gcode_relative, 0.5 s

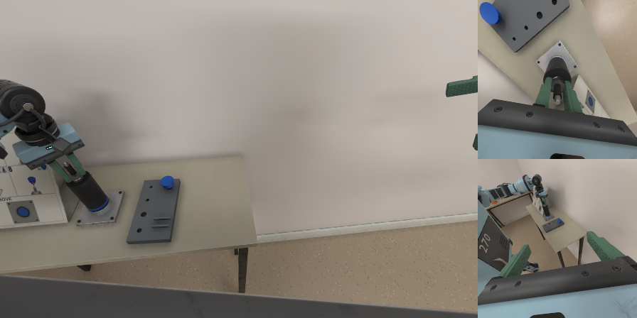R 365 -285 434, 24 88 -41, 97 -24 4, 110. L 432 452 168, -1 -1 -100, -76 65 0, 23. Base. Head 4 46. Camera 94 5 602, 69 5 -72, 7 -100 0

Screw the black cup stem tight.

T2 G91 G1 X0.9 Y0.1 Z-0.1 A-0.1 B-0.3 C-12.6 S0.0
